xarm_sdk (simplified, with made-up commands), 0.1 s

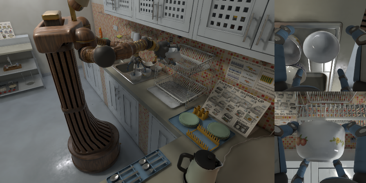R 726 -337 519, 87 23 -43, 12 76 64, 131, tips 0 -90 178, 86 4 179, 0 61 179, -60 5 179. L 612 246 126, 0 0 -100, -50 -86 0, 189, tips 0 104 179, 105 0 179, 0 -104 179, -104 0 179. Base. Camera 78 -1462 980, 25 80 -54, 95 -31 0
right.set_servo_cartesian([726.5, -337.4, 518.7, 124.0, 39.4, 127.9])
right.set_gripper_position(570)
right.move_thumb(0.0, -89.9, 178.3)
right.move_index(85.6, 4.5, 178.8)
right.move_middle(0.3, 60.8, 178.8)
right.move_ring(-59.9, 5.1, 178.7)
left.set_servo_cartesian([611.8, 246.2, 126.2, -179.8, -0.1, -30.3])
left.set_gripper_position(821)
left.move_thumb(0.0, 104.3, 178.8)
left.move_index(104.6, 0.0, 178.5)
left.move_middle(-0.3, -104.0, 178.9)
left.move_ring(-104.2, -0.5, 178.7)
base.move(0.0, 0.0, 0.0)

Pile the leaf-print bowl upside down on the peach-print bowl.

right.set_servo_cartesian([743.2, -332.7, 519.6, 122.5, 39.8, 126.9])
right.set_gripper_position(504)
right.move_thumb(-1.0, -66.9, 179.3)
right.move_index(56.5, 9.4, 177.8)
right.move_middle(2.1, 25.6, 168.8)
right.move_ring(-27.0, 8.0, 167.7)
left.set_servo_cartesian([610.9, 246.8, 118.9, -179.8, -0.1, -30.3])
left.set_gripper_position(787)
left.move_thumb(0.0, 99.8, 179.3)
left.move_index(99.1, 0.0, 179.5)
left.move_middle(-0.3, -99.5, 179.9)
left.move_ring(-98.7, -0.5, 179.7)
base.move(-0.1, -0.2, 0.0)
